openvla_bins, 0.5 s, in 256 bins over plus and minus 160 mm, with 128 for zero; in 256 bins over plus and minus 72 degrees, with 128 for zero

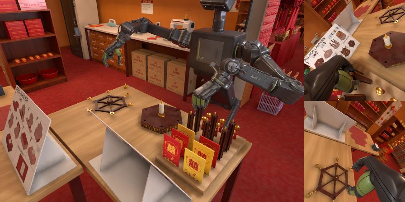R -235 -223 1150, 0 87 49, -96 14 -24, 52, tips 15 13 124, 24 81 126, 6 80 125, -10 40 66, -21 39 59. L 220 31 880, 0 87 50, 96 -14 23, 10, tips 15 -29 124, 16 -63 125, 6 -44 71, -10 -40 63, -21 -40 56. Base. Camera 626, 0 -87 -50

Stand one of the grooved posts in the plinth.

128 128 128 128 128 128 139 128 128 128 128 128 128 128 128 128 128 128 128 128 128 128 115 90 130 128 135 132 0 128 128 128 128 128 128 128 128 125 128 128 126 127 127 125 128 128 128
